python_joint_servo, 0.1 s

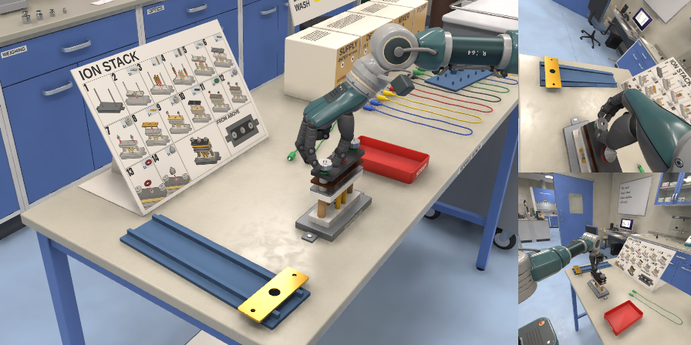R joints 115 91 -113 115 -82 55 167, 456 -323 144, 1 1 -100, 82 58 1, 19, tips 15 29 125, 24 63 126, 6 63 126, -10 40 63, -21 39 57. Torso joints 680. Base. Camera 167 528 636, 38 -78 -50, -90 -44 0
arm.servo_j([2.010, 1.583, -1.978, 2.004, -1.423, 0.960, 2.909])
arm.gripper.move(0.019)
arm.move_thumb(0.015, 0.029, 0.125)
arm.move_index(0.024, 0.063, 0.126)
arm.move_middle(0.006, 0.063, 0.126)
arm.move_ring(-0.010, 0.040, 0.063)
arm.move_little(-0.021, 0.039, 0.057)
torso.move(0.680)
base.move(0.000, 0.000, 0.000)

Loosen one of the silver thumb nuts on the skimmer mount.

arm.servo_j([1.974, 1.510, -1.963, 1.868, -1.144, 1.053, 2.422])
arm.gripper.move(0.004)
arm.move_thumb(0.016, 0.041, 0.121)
arm.move_index(0.023, 0.056, 0.124)
arm.move_middle(0.006, 0.058, 0.123)
arm.move_ring(-0.010, 0.041, 0.061)
arm.move_little(-0.020, 0.039, 0.056)
